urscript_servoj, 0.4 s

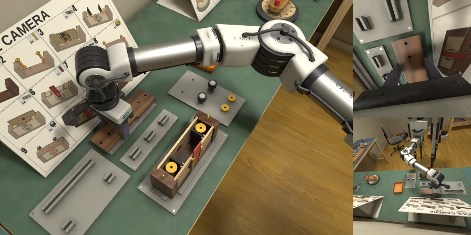R joints 4 96 -92 73 -84 90 -41, 760 335 22, 0 0 -100, 94 34 0, 58. Torso joints 556. Camera 381 416 636, 43 -31 -85, -58 -81 1
servoj([0.0682, 1.6681, -1.6031, 1.2770, -1.4661, 1.5690, -0.7096])
rq_move(120)
set_torso([0.556])

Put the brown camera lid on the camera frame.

servoj([0.0640, 1.7244, -1.5645, 1.2545, -1.4250, 1.6255, -0.7218])
rq_move(144)
